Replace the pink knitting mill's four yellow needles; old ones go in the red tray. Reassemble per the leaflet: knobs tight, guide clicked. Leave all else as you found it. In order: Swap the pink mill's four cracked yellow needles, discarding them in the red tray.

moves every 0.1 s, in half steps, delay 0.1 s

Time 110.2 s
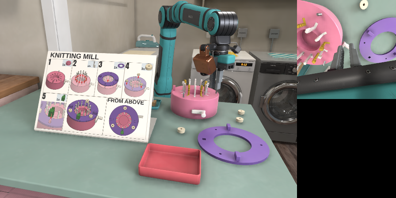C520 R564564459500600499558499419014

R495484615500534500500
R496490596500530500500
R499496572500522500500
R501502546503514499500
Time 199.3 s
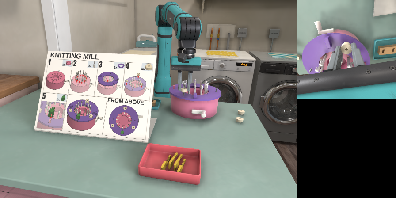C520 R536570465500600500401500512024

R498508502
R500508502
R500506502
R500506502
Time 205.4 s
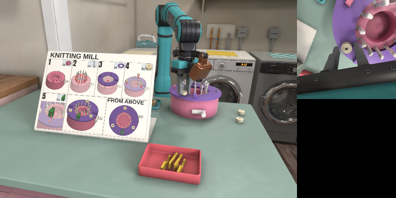C520 R536572465500600500576500565035

R499498501500374500500
R499498503500374500500
R501498502500390500500
R500500502500414500500
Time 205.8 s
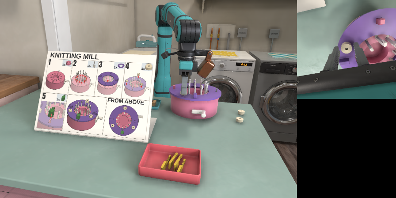C520 R536572465500600500515500599035

R500502502500448500500
R498500502500476500500
hold
R499498502
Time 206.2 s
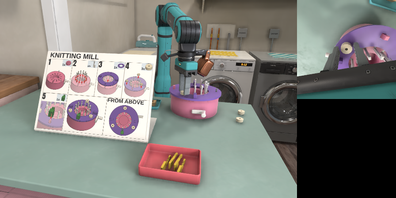C520 R536572465500600500474500596035

hold
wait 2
R499496502500500500465
hold
hold
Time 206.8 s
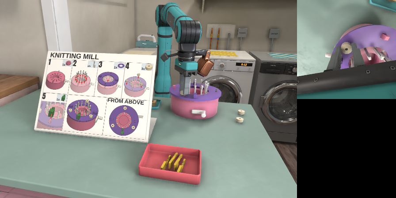C520 R536572465500600500474500597024

hold
R499498502500512500500
R499498502500554500500
R500498502500596500500
R500498502500622500500
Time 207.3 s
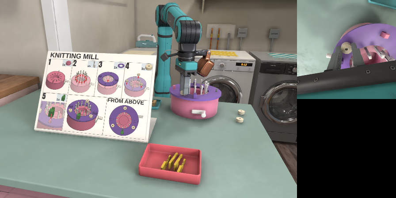C520 R536572465500600500479500598024

R500498502500626500500
R500498502500626500500
R499498503499626498500
R500498503499628498500
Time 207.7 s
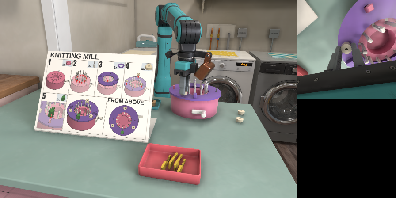C520 R536572465500600501560500580024

R499498501500628500500
R499498502500628500500
R499498502500628500500
R500498502500628500500
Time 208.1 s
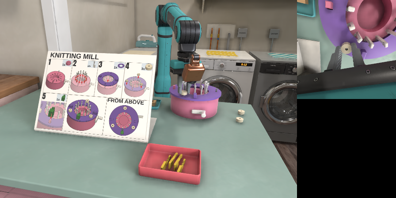C520 R536572465500600500599500511024

R500498502500628502500
R499498503501628502500
R499498503501626502500
R498498501500626500500
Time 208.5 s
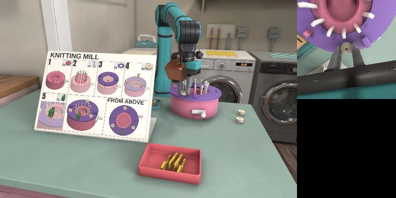C520 R536572465501600500575500434024

R499498502500628500500
R499498502500628500500
R500498502502628500500
R498498502502626500500
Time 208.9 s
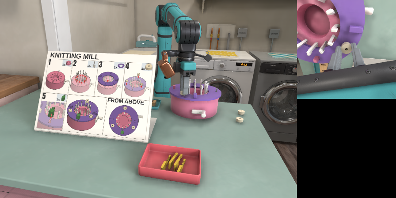C520 R536572465500600499503499400024

R498498502502628500500
R499498503500628500500
R499498503500620500500
R500498503500598500500
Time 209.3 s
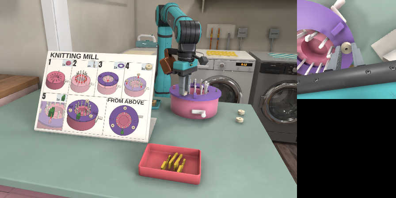C520 R536573465500600499429500430024

R499498502500570500500
R499496502500538500500
R499496502500514500514
R499496502500502500511
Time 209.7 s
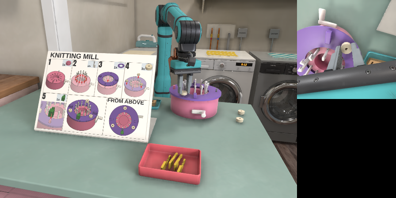C520 R536573465500600500404500473024

hold
R499498502
R499498502500486500500
R499496502500446500500
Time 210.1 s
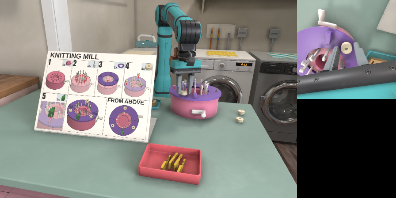C520 R536572465500600500404500474035

R499494502500404500500
R499494502500380500500
R498496503500374500500
R499496501500372500500
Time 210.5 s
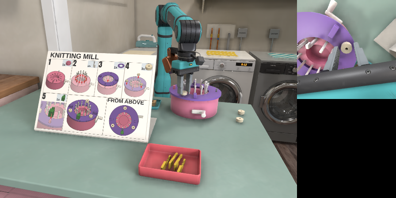C520 R536572465500600500421500438035

R499496503500372500500
R499496503500372500500
R498498502500372500500
R498498502498372500500
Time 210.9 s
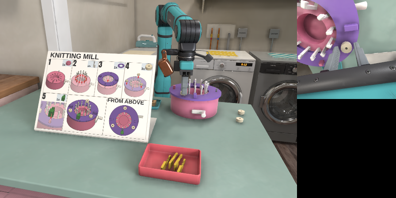C520 R536572465500600500491500400035

R500498502498374500500
R501496503498374499500
R500496503500374500500
R499498501500372500500
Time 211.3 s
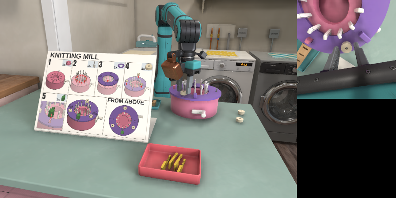C520 R536572465500600500574500433035

R498498501500372500500
R499498503500372500500
R500498502500372500500
R500498502500372500500
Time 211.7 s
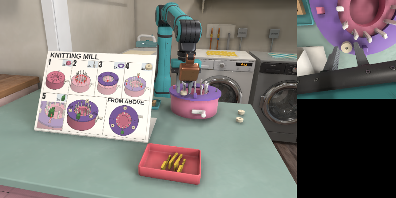C520 R536572465500600500600500509035

R499498502501374498500
R498496504501374498500
R497496503498374499500
R500496503499372498500
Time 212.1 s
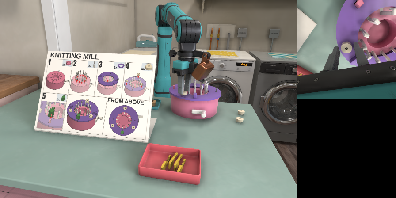C520 R536572465500600500569500572035

R499498503500380500500
R500502502500402500500
R500504502500430500500
R500502502500462500500
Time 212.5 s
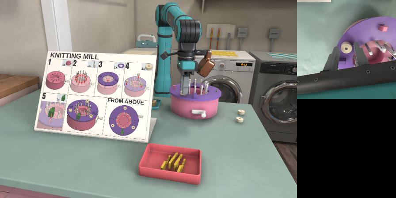C520 R536572465500600500490500600035

hold
hold
hold
R499496502500500500465
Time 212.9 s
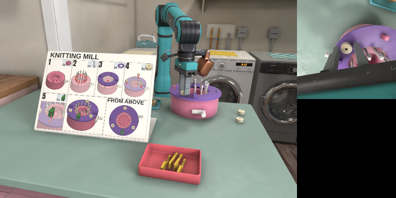C520 R536572465500600500473500596035

hold
hold
hold
R499498502500514500500
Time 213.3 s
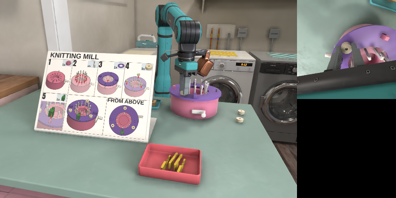C520 R536572465500600500473500596024

R499498502500556500500
R500498502500596500500
R499498504500620500500
R500498502500626500500
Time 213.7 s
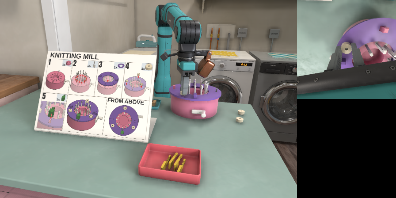C520 R536572465500600500503500600024

R499498502500628500500
R499498503500628500500
R500498503500628500500
R499498502500628500500
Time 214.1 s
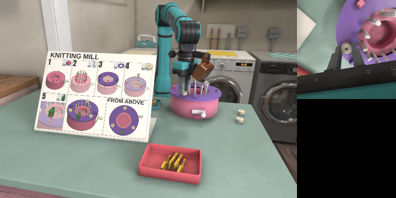C520 R536572465500600500575500566024

R499498502500628500500
R499498502500626500500
R500498502500626502500
R498498502500628502500
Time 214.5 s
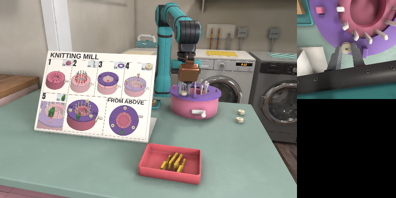C520 R536573465501600500599499490024

R499498503501628502500
R499498503501628502500
R498498501501628502500
R499498502500628500500
